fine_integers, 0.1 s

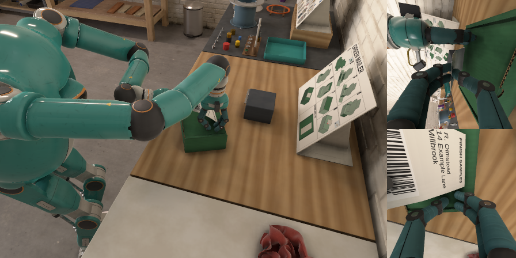R 600 -86 92, 0 0 -100, 100 -1 0, 10, tips 0 -14 146, 12 14 147, -12 12 147. L 540 -21 144, 97 -1 -26, -26 0 -97, 0, tips 0 8 143, 12 -5 145, -12 -5 145. Base. Camera 423 -755 742, 12 71 -70, 99 -15 1
59981,-8642,9210,22310,22096,28,1007,0,-1412,14557,1152,1370,14715,-1152,1240,14711,53975,-2137,14371,-13935,14107,-10839,0,0,798,14303,1152,-502,14485,-1151,-471,14485,0,0,0

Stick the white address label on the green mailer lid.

59971,-8692,9260,22330,22118,-42,1214,0,-1399,14557,1152,1478,14811,-1151,1414,14785,54279,-2160,13680,-13943,14118,-10842,0,0,-69,13896,1151,230,14169,-1151,289,14155,11,0,1
